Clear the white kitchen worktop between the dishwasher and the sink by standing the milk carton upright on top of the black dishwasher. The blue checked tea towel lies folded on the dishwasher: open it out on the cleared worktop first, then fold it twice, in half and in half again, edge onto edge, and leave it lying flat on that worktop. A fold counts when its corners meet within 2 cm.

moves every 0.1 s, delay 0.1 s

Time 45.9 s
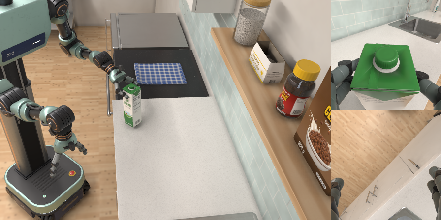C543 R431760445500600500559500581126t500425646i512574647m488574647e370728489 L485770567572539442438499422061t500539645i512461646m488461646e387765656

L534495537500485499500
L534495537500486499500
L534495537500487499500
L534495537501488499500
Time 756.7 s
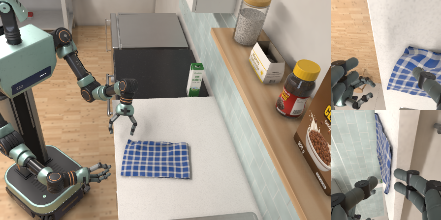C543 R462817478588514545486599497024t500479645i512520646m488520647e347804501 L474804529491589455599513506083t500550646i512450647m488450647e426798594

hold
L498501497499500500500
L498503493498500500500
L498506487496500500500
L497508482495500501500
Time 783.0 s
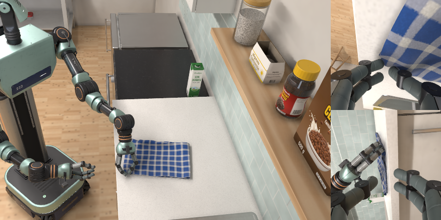C543 R443817477597514522485599500024t500479645i512520646m488520647e323816512 L485817478510582444594510532006t500513644i512489646m488489646e425776570

L498489504499500500500i500494501
L497487507498500500500
L496486511498500500500
L495485514498500501500
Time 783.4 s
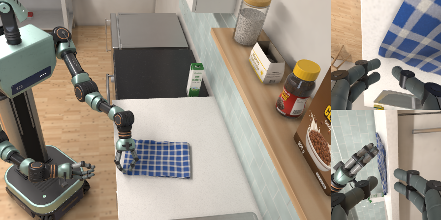C543 R443817477597514522485599500024t500479645i512520646m488520647e323816512 L484812479511581443594510532018t500518645i512484647m488483647e424778570

L495486514497500501500
L497489511
L498493507498501500500
L498496503
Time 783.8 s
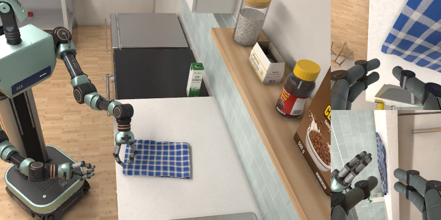C543 R443817477597514522485599500024t500479645i512520646m488520647e323816512 L482806484510579440594512532019t500519645i512483647m488483647e422783573

hold
hold
hold
hold
R503499500500498500500
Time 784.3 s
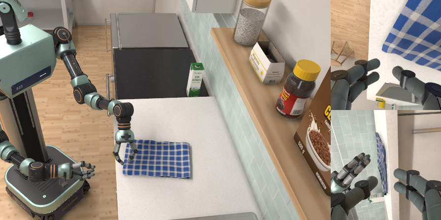C543 R443817477597514522485599500024t500479645i512520646m488520647e323816512 L482805485510579439594512531019t500519645i512483647m488483647e422784573

R508499498500495500500
R514499494500491500500
R519500492500488500500
R522499491500487500500
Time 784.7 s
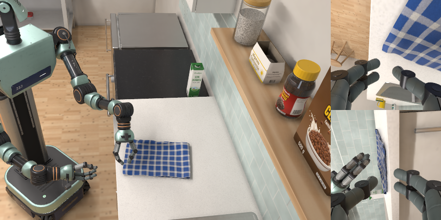C543 R447817476595514529485599499024t500479645i512520646m488520647e328813508 L482805485510579439594512531019t500519645i512483647m488483647e422784573

R521499493500488500500
R516498495500491500500
R509498498499494501500
R503498500499497501500
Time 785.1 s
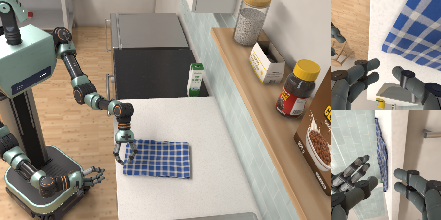C543 R456817473588514545486599497024t500479645i512520646m488520647e343805498 L482806484510579439594512531019t500519645i512483647m488483647e422784573

R500498501500499500500
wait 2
L500499501
hold
Rt500497500i500503500m500503500 L498498503t500504500i500496500m500496500
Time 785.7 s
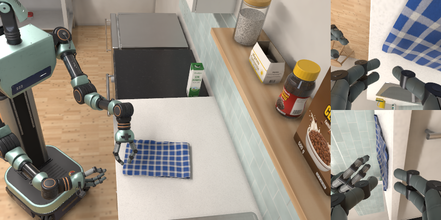C543 R457817473587514548486599497024t500479645i512520646m488520647e345803496 L482805484509579439594512531019t500519645i512483647m488483647e422784573

R497497501 L496496506499500501500
R493495501t500495500i500505500m500505500 L494493511498501501500t500507500i500493500m500493500
R490494502t500496500i500504500m500504500 L491490517497503500500
R489493503t500494500i500506500m500506500 L488489521496504500500t500506500i500493500m500493500
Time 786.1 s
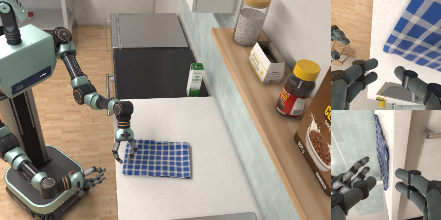C543 R456816472587514547486599497030t500476645i512523647m488523647e343804496 L481804487509578438594514530027t500523645i512479647m488479647e421786575

R488492503 L487488523496504501500t500505500
R487491502t500494500i500506500m500506500 L487488524496503501500t500507500i500493500m500493500
R487492502 L487488523495504501500t500505500
R488492502500500500500t500494500i500506500m500506500 L487489523495504501500t500506500i500493500m500493500
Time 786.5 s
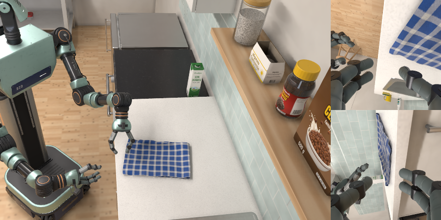C543 R450813473587514547486599496042t500470645i512529647m488529647e338806497 L476799496505574433596516524041t500530646i512472647m488472647e418793580

R488492502499501501500 L487491525496504501500
R488491503498502501500t500494500i500507500m500507500 L486494524496505501500t500506500i500493500m500493500
R488491503498503501500i500505500 L486495525496505501500t500505500
R489492502498503501500t500493500i500507500m500507500 L486496525496505501500t500507500i500493500m500493500
